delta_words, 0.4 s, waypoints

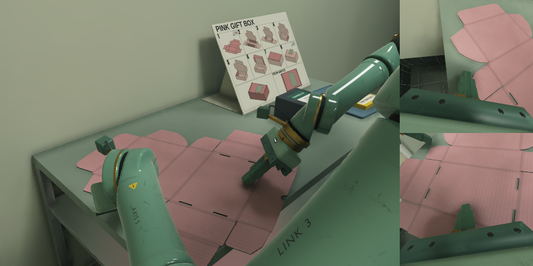R 113 452 664, -64 76 -2, -3 0 100, 0. L -151 447 565, -26 74 62, 92 -1 40, 0. Base. Camera 1290, 0 45 89, 100 -1 0

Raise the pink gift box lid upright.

R left 1 down 1 tipaway 0 L right 3 up 1 near 28 tipnear 10 ccw 19 tipright 9 B500500500
